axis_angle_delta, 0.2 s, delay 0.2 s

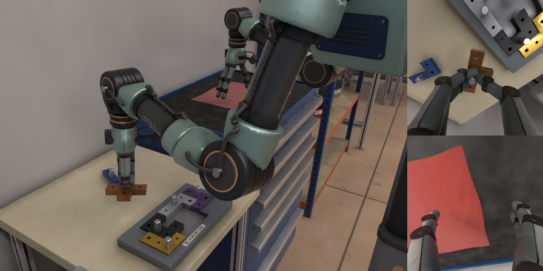R 545 -237 1033, 0 0 -100, 0 100 0, 126, tips 0 -75 146, 12 74 147, -12 74 147. L 442 310 955, 2 4 -100, -79 61 0, 0, tips 0 8 144, 12 -3 145, -12 -11 147. Base. Camera -161 718 1416, 60 -68 -43, -74 -67 2

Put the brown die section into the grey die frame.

right position: 0.0 0.0 0.0; rotation: -0.76 -0.65 0.04 0.1; index: 0.0 0.0 0.0; middle: 0.0 0.0 0.0
left position: -8.8 -4.5 0.1; rotation: 0.00 -0.05 1.00 45.0; thumb: 0.0 -1.3 -0.7; index: 0.0 0.2 -0.1; middle: 0.0 1.8 -0.8
base: 0.0 0.0 0.0
